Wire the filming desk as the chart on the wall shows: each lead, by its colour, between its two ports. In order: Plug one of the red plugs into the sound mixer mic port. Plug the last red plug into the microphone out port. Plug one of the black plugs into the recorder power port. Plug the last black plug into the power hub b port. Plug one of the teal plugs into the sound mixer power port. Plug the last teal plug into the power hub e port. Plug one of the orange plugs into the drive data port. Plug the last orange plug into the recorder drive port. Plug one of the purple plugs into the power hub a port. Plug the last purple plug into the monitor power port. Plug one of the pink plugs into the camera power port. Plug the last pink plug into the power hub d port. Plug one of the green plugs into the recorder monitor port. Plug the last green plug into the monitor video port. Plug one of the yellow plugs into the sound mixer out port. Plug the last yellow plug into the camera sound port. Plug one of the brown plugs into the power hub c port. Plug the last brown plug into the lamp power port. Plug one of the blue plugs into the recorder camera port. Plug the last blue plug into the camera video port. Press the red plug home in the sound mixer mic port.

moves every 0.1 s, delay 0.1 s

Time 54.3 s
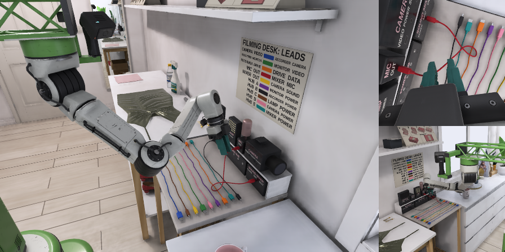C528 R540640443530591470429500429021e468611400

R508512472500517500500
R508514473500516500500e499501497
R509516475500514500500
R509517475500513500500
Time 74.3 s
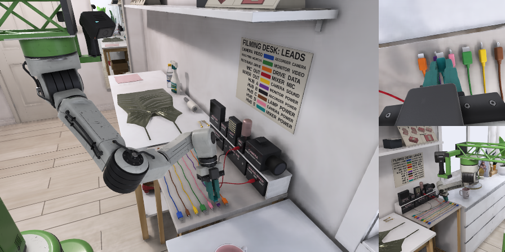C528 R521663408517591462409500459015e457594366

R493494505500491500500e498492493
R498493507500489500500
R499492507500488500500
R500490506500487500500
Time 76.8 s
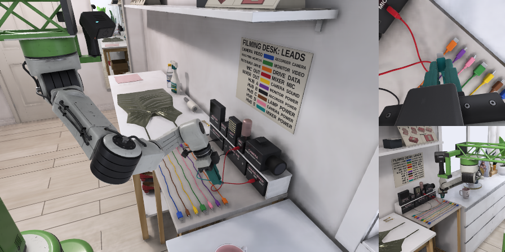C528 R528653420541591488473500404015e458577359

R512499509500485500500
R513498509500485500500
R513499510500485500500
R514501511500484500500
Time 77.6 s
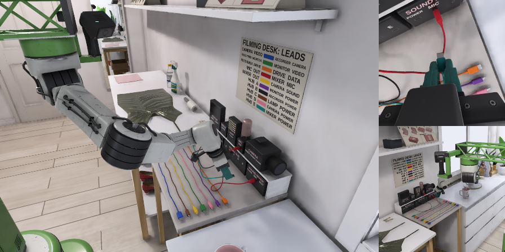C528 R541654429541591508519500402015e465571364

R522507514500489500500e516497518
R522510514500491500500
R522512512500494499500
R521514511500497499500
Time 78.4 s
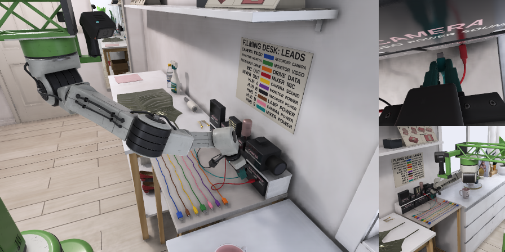C528 R556662437539591515535500406015e474574377

hold
hold
R501500500
R502500501
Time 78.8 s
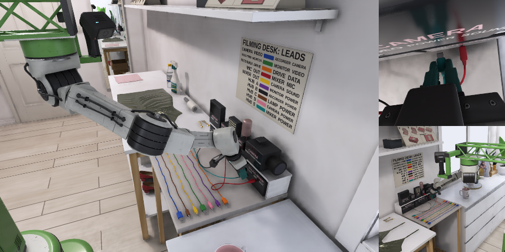C528 R557662437539591515535500406015e474573377

R502499502
R502499502
R503500501
R504500501
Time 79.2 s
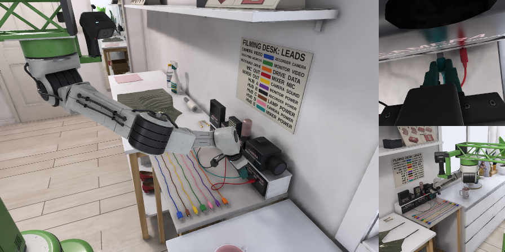C528 R558662438539591515535500406015e475573378

R504500501
R504500501
R504500501
R505500501
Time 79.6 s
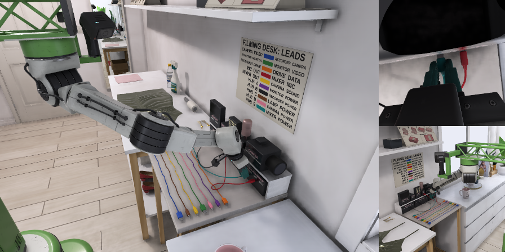C528 R559662438539591515535500406015e476573379

R505500502
R506500502
hold
hold
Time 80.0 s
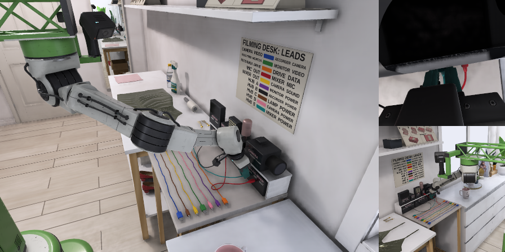C528 R560662438539591515535500406015e476573380

R504500501
hold
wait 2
R502500501
R501500500
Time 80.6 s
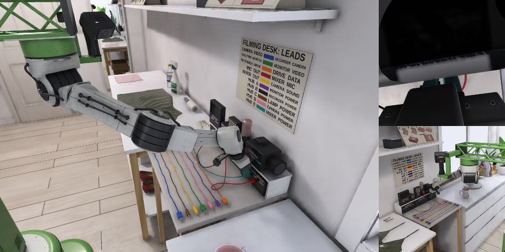C528 R560662439539591515535500406015e476573380

R500500500
R499500500
hold
hold
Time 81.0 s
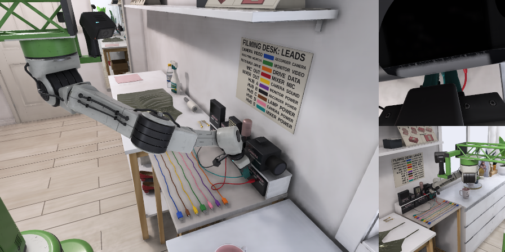C528 R560662439540591515535500406015e476574379

R499500500500500500514
R500500500500500500509
hold
hold
hold
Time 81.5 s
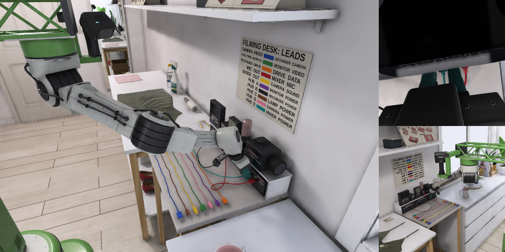C528 R560662439540591515535500406029e476574379

hold
hold
hold
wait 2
R497494499
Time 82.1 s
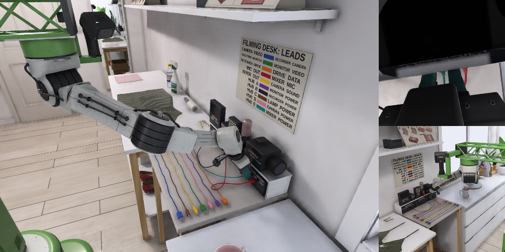C528 R560662439540591515535500406024e476574379

R494486499
R489476498500499500500e496481488
R484470498500498500500
R477464501500495500500
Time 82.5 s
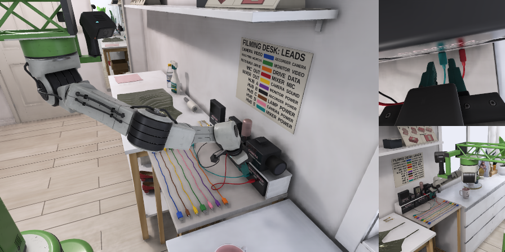C528 R555652438540590516536500407024e474567374

R471464505500492501500e490471481
R472472509500490501500
R475484512500489500500
R478491515500488500500
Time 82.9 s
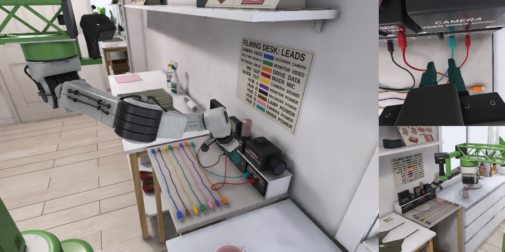C528 R545641441537591520547500412024e471559369

R480496516500487500500e500491500
R481498518500486500500
R482499520500485501500
R482500521500484501500
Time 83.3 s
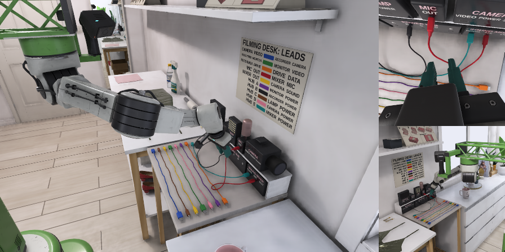C528 R536640449532591528565500424024e470555368

R483498521500484500500
R483499522500484500500
R484499523500484500500e507491510
R485499522500484500500
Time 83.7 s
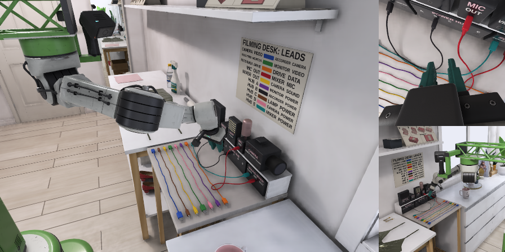C528 R529639459525591534582500442024e473552372

R485499522500484500500
R486501523500484501500
R488501524500485500500
R489502523500485500500e509496516
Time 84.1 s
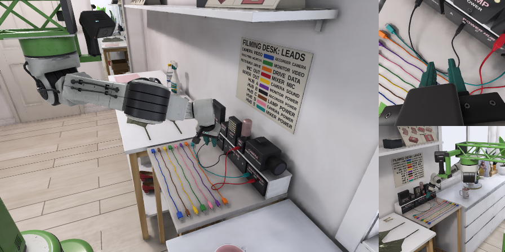C528 R523640469516591539593500463024e476550377

R488504522500485500500
R489507522500485500500
R489509523500485500500
R488510523500485500500e510507520
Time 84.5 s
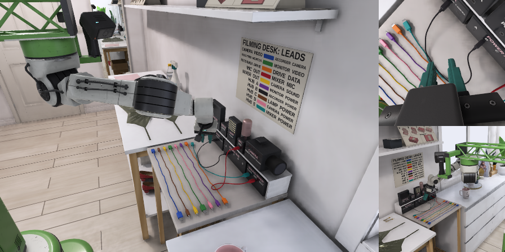C528 R519643479507591541599500485024e480551385

R488511523500485500500
R488513523500485500500
R488515523500485500500e509511522
R488515523500485500500
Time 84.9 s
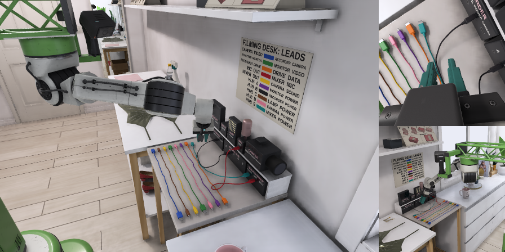C528 R514648489497591542600500507024e485555394

R489515523500486500500
R490514521500487500500
R491512518500489500500
R494509512500492500500
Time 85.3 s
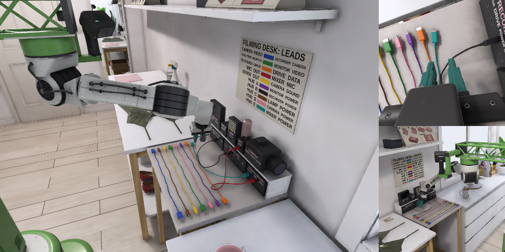C528 R509655498489591541596500526024e487562403

R497505507500495500500
R498502504
hold
hold
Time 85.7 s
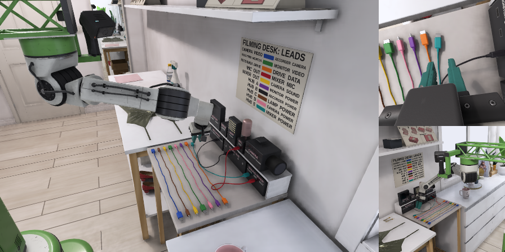C528 R508656500487591540595500531024e488564405

hold
R499501502500501500500e501498503
R497504506500503500500
R495509511500506500500
R493513514500508500500
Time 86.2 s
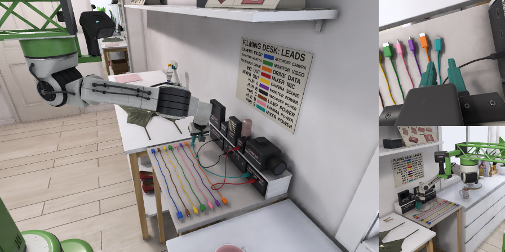C528 R507658502489591540596500526024e488564407

R493513515500509500500
R494511514500508500500e501507510
R495508510501506500500
R497504506500504500500
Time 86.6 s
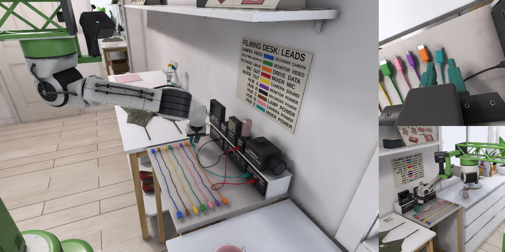C528 R505663508493591542599500515024e489568411

hold
R499500501
hold
hold
R500502501
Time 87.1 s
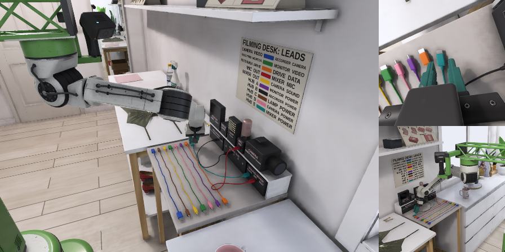C528 R505663509494591541599501514024e489568412

R500504502
R499507503
R499509504
R499510504
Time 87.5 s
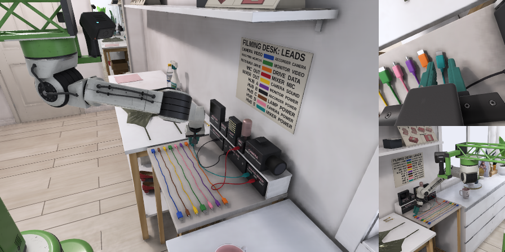C528 R504666510494591541599501514024e488570413

R499509503
R500507501
R500504501
hold
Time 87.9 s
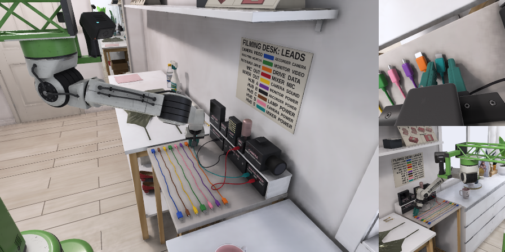C528 R504670511494591541599501514024e488573415

hold
hold
R500500500500500500476
hold
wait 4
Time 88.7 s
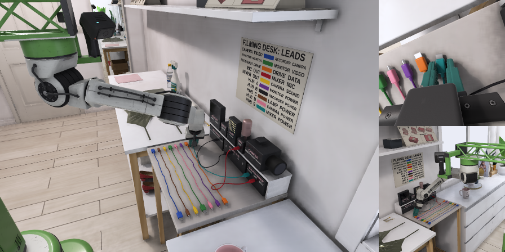C528 R504670511494591542599501514016e488573415

hold
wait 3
R500493499e501493498
R500486497500502499500
R500480495500504499500
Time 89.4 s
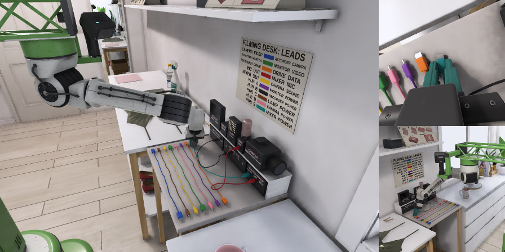C528 R504668511494591542599500513015e488571414

R501478493500506500500
R502480489501509501500e498488482
R501483484500512501500
R500486480500514500500
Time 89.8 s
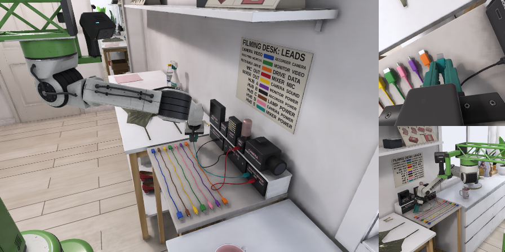C528 R505659507499591542600500502015e488566406

R499488478500516500500
R501488477500517500500
R502488477500517500500
R504489478500516500500e491503475
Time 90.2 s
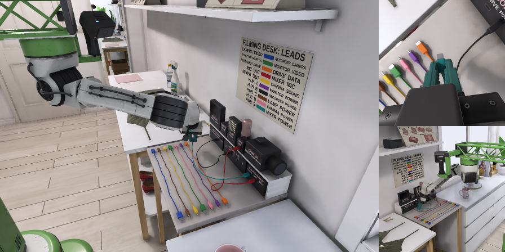C528 R505655499508591541598500481015e485568397

R504490478500516500500
R505491478500515500500
R505492478500515500500
R506493477500515500500e490502481
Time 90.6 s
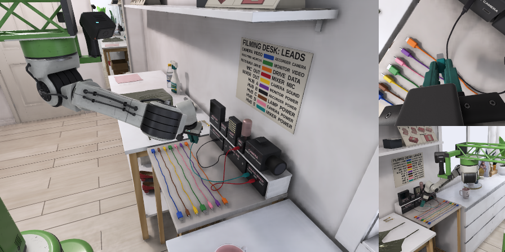C528 R507650488518591538590500456015e479570384

R506493477500515500500
R507494476500515500500
R506495476500515500500
R507494474500515500500
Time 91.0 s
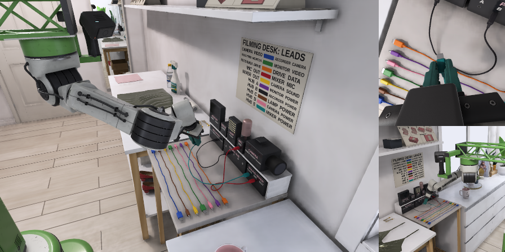C528 R509647477526591533578500437015e474572376

R508494474500515500500e490499484
R512494472499515500500
R514493470499515500500
R520492466500516500500
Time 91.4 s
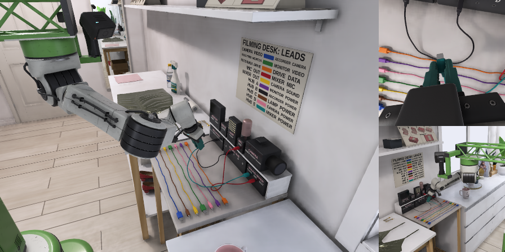C528 R513645466533591526562500421015e470571369

R525492464500517500500e489495485
R528493465500516500500
R530494469500514500500
R530496478500509500500e500494499
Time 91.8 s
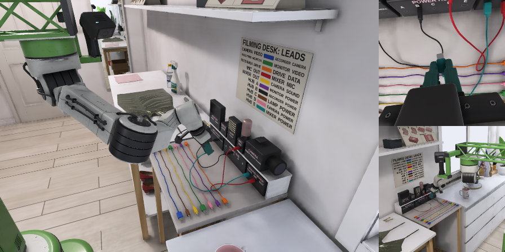C528 R524641451538591518541501409015e466569364

R531497488500505500500
R536500498
R540503505e517499521
R536507508
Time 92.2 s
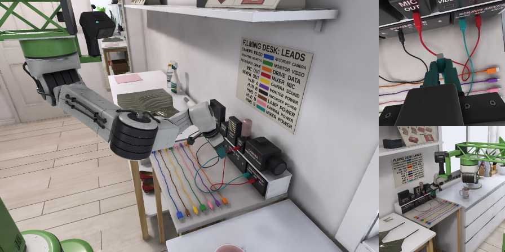C528 R539641446539591515535501406015e470568369

R529512507
R520524505
R514534504e505521515
R508536503
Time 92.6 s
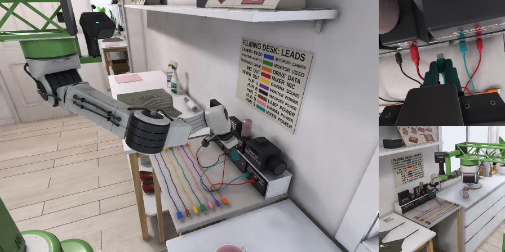C528 R550649449539591515535501406015e475574377

R504530502
R501522502
R501513502
R500506501
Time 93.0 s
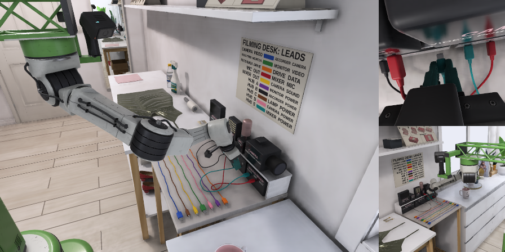C528 R552661450539591515535501406015e475581380

hold
hold
hold
hold
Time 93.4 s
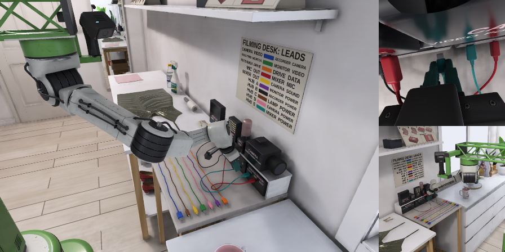C528 R552662450539591515535501406015e475581381

R501500501
R501500503
R501500503e503497504
R502500502
R502500501
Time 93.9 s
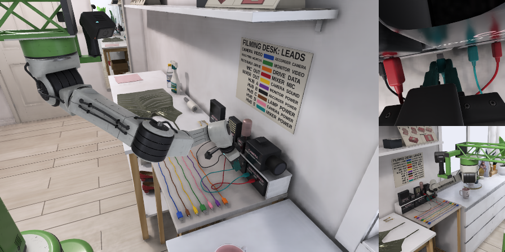C528 R553662451539591515535500406015e475580382

R502500501
R503499501
R503499501
R503500502
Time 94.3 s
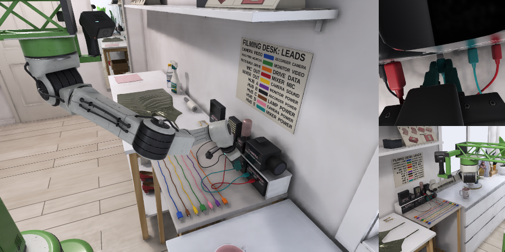C528 R554662451539591515535501406015e476580382

R504500502500500499500
R505500503
R505500503
R505500503
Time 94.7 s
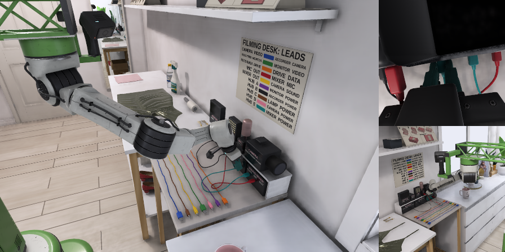C528 R554662451539591515535500406015e476580383

R505500503
hold
R503500502
hold
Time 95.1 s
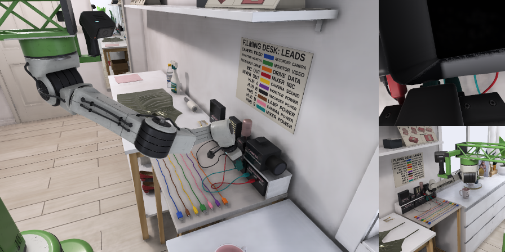C528 R555662452539591515535500406015e477580384

hold
R503500502
hold
R504500502
hold
R504500502
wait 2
R503500502
R502500501
R500500501
hold
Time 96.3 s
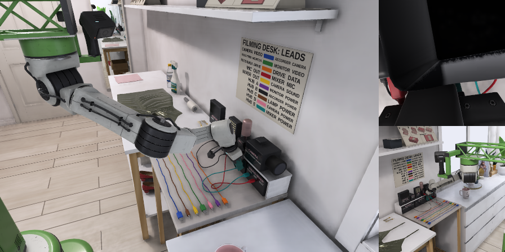C528 R555662452539591515535500406015e477581384

R499500501
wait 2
R500500500500500500514
R500500501500500500508
hold
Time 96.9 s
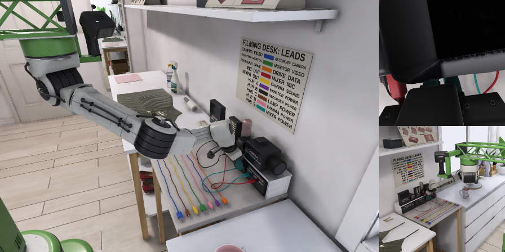C528 R555662452540591515535500406015e476581384

hold
hold
hold
R500499499
hold
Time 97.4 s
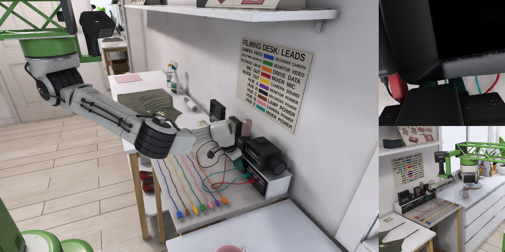C528 R555662452540591515535500406023e476581384

hold
hold
R497494499
R494487498
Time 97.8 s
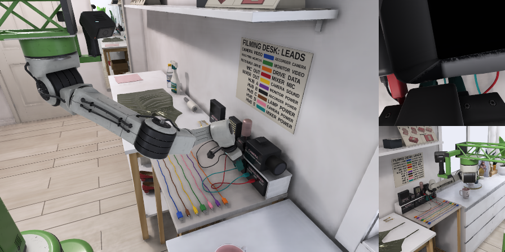C528 R555661452540591515535500406023e476580383

R491476496500499500500e498483487
R488467496500499500504
R485459497500498500500
R484459499500496501500e496471485
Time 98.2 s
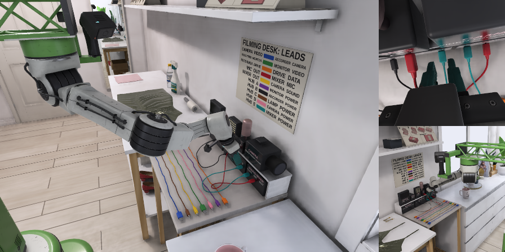C528 R550648450540590516536500407023e474572377

R484472501500495501500
R484488503500493500497
R483497506500491500500
R483497509500489500500
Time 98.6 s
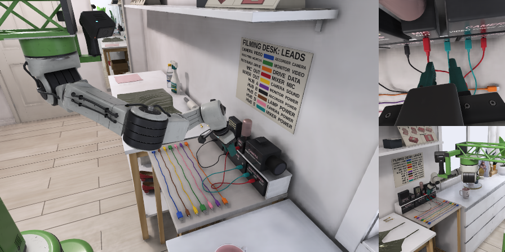C528 R543640452538590519546500411027e472566372

R482498512500486501500
R481499514500484501500e500492498
R480500517500483500500
R479500519500483500500
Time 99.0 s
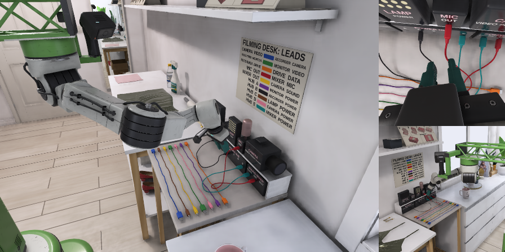C528 R535640458532591527565500424024e472564371

R480498520500482500500e504491505
R481499521500482500500
R482499522500482500500
R481500521500482500500
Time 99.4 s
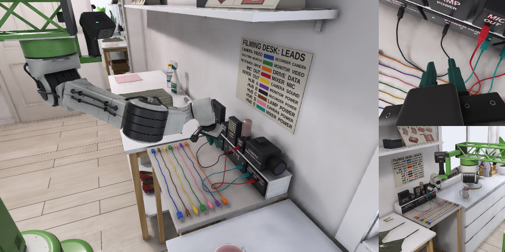C528 R527640467524591535582500443024e474561374

R481499519500483500500
R481501518500484501500e507492510
R482503519500484501500
R482504520500484500500
